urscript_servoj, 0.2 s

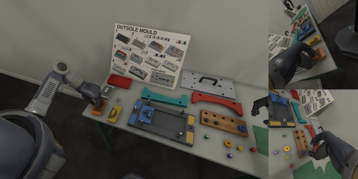R joints 67 60 -53 88 78 -92 -37, 489 -338 162, 0 0 -100, 70 71 0, 24, tips 15 27 124, 24 66 126, 6 66 125, -10 40 66, -21 39 59. L joints 79 48 -68 81 86 -100 -87, 394 343 29, 0 -6 -100, -11 99 -6, 7, tips 16 -36 123, 24 -59 124, 6 -59 124, -10 -41 59, -22 -40 53. Torso joints 570. Base. Camera 105 26 606, 60 22 -77, 34 -94 0
servoj([1.1643, 1.0395, -0.9207, 1.5431, 1.3558, -1.6034, -0.6503]) # right
rq_move(191) # right
set_thumb([0.015, 0.027, 0.124]) # right
set_index([0.024, 0.066, 0.126]) # right
set_middle([0.006, 0.066, 0.125]) # right
set_ring([-0.010, 0.040, 0.066]) # right
set_little([-0.021, 0.039, 0.059]) # right
servoj([1.3846, 0.8435, -1.1901, 1.4095, 1.5015, -1.7488, -1.5174]) # left
rq_move(235) # left
set_thumb([0.016, -0.036, 0.123]) # left
set_index([0.024, -0.059, 0.124]) # left
set_middle([0.006, -0.059, 0.124]) # left
set_ring([-0.010, -0.041, 0.059]) # left
set_little([-0.022, -0.040, 0.053]) # left
set_torso([0.570])
set_base([0.000, 0.000, 0.0000])

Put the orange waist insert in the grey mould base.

set_ring([-0.010, 0.040, 0.065]) # right
rq_move(255) # left
set_thumb([0.018, -0.058, 0.114]) # left
set_index([0.022, -0.047, 0.120]) # left
set_middle([0.005, -0.049, 0.120]) # left
set_ring([-0.010, -0.041, 0.057]) # left
set_little([-0.021, -0.041, 0.052]) # left
set_base([0.000, 0.000, 0.0002])
